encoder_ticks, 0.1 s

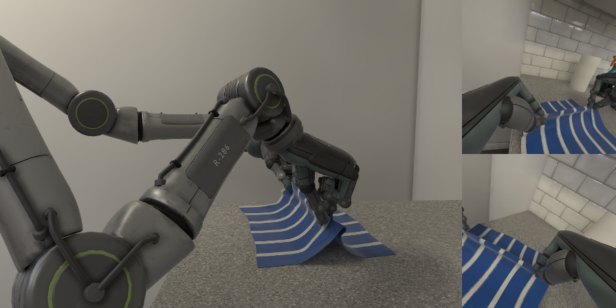R joints 7 22 120 4 -88 43, 580 -386 68, 15 11 -98, 85 -52 7, 0, tips 12 52 147, 21 63 150, 7 53 75, -12 51 67, -26 50 61. L joints 48 -12 40 61 -58 -24, 693 -206 66, -36 -68 -64, -80 58 -16, 0, tips 17 -47 149, 19 -64 150, 7 -53 75, -12 -51 67, -26 -50 60. Torso joints 896. Camera 68 -789 309, 61 77 -20, 78 -63 -5
2128,2296,3411,2091,1051,2537,0,12,52,147,21,63,150,7,53,75,-12,51,67,-26,50,61,2594,1915,2506,2741,1390,1777,0,17,-47,149,19,-64,150,7,-53,75,-12,-51,67,-26,-50,60,896

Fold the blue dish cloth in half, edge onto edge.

2130,2300,3418,2092,1044,2539,0,21,77,137,25,37,138,7,53,75,-12,51,67,-26,50,61,2597,1915,2507,2741,1386,1784,0,20,-75,138,24,-37,139,7,-52,75,-12,-51,66,-26,-50,60,896
